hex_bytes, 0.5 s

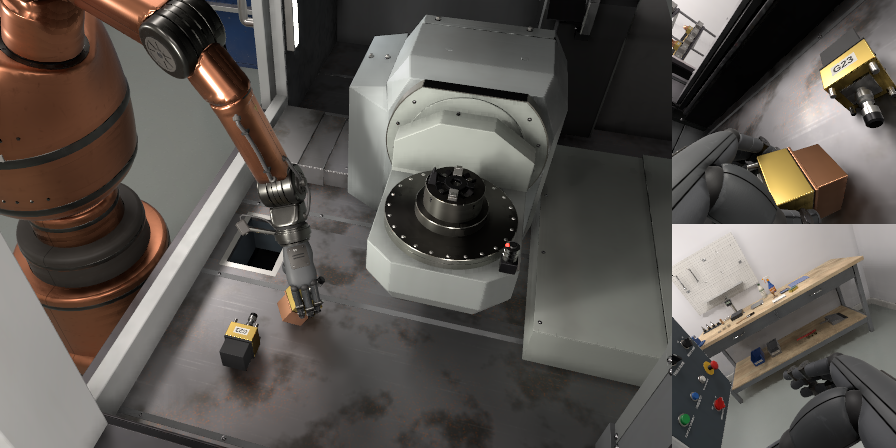R -790 436 609, 69 29 -66, -72 18 -67, 81, tips 13 -10 103, 18 89 104, 3 90 105, -11 90 102. L -68 869 689, 5 100 1, -28 0 96, 45, tips 13 -14 105, 17 -72 105, 3 -72 105, -10 -72 102. Camera 917, 0 70 71, 100 0 0

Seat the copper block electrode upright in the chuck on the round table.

8008008008008008000008008008008008008008008008008008008007C081C81C840BDA5A59FF800800800800800800800800800800800800
